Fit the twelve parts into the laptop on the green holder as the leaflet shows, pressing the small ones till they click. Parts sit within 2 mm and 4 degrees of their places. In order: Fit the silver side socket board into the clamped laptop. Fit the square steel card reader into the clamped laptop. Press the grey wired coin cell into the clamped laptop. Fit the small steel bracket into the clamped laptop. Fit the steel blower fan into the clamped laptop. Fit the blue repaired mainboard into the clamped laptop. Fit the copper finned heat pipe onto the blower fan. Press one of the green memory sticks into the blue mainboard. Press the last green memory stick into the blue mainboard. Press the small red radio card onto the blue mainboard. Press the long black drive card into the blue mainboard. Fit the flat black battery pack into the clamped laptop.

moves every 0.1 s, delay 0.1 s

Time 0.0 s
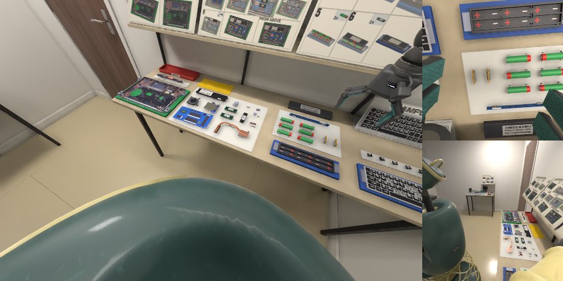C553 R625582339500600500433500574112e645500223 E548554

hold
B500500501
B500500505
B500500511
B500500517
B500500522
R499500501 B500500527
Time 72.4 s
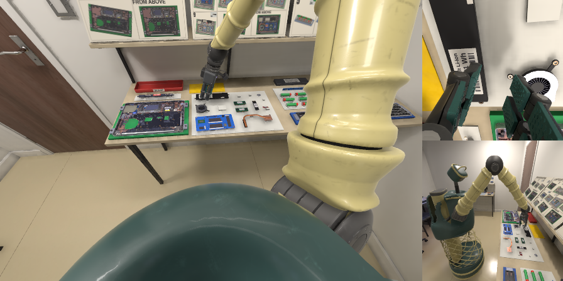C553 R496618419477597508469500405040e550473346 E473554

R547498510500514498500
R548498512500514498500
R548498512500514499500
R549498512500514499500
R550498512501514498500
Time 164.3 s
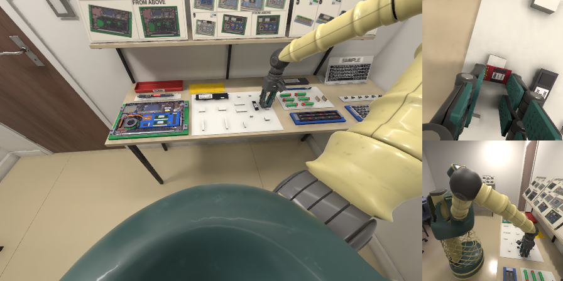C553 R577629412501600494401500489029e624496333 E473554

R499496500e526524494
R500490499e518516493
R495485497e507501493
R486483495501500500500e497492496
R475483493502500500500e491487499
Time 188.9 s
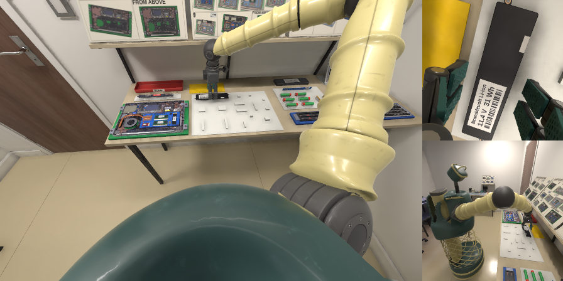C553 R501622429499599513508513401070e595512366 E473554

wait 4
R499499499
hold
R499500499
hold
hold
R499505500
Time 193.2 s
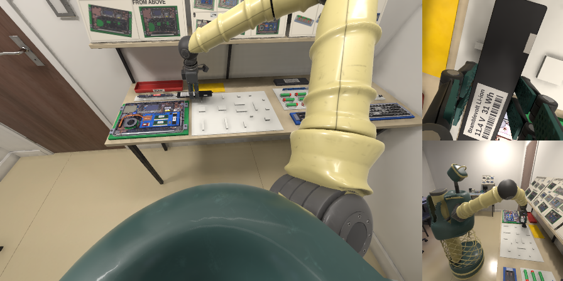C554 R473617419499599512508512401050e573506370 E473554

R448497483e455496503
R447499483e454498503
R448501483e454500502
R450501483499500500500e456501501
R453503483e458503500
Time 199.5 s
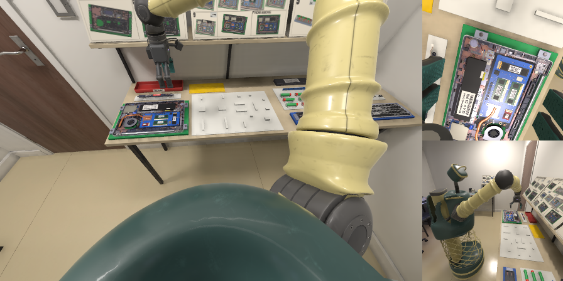C553 R452585396500600500508500400112e563494364 E473554

hold
hold
hold
hold
hold
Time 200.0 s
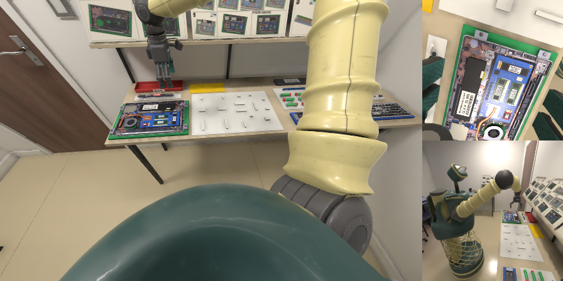C553 R452585396500600500508500400112e563494364 E473554

done
